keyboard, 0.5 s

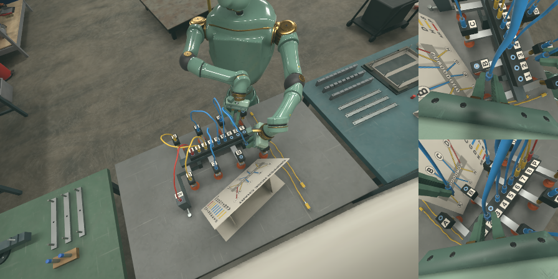R 16 877 582, -20 79 -58, -95 0 32, 15. L 78 885 454, -50 86 6, 11 0 99, 15. Base. Camera 1087, -11 87 48, 99 13 0

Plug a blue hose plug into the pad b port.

R> a13 f26 s31 k7 e3 j2 x15 L> a24 f11 s25 q12 j13 x15
